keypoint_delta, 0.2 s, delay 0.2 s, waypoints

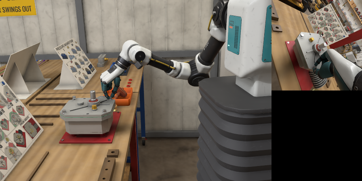R -130 425 1179, -9 98 18, -89 0 -46, 0, tips 12 38 124, 16 58 125, 6 44 65, -9 41 57, -21 40 53. Base. Camera 1442, -1 32 95, 100 4 0

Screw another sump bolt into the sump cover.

R491498506519503486515503496t506515495i503484494m500501498r500500499l500500500 B500500500
